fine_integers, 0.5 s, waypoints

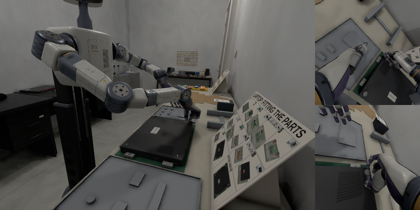R 599 155 20, 1 2 -100, 49 87 2, 6, tips 11 32 108, 24 62 109, 6 45 70, -10 42 62, -21 40 56. L 465 256 111, 30 -81 -50, -54 -58 61, 30, tips 56 -104 74, 27 -143 97, 4 -154 102, -18 -145 97, -40 -123 85. Base. Camera 688 -690 380, -31 90 -30, 94 33 3
59866,15503,1990,7913,30373,386,612,1056,3228,10769,2414,6171,10926,640,4508,6976,-976,4209,6174,-2096,4024,5583,46506,25582,11081,21239,-4621,6702,2954,5589,-10401,7413,2679,-14342,9713,430,-15369,10174,-1771,-14498,9744,-3971,-12293,8531,0,0,0

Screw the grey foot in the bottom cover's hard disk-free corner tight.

59897,15634,1883,7924,30374,365,604,1749,2902,10643,1729,6340,10795,640,4508,6897,-979,4205,6094,-2070,4028,5588,46543,25638,11040,21233,-4614,6692,2949,5675,-10402,7381,2685,-14339,9717,432,-15276,10263,-1758,-14470,9772,-3965,-12248,8527,0,2,1
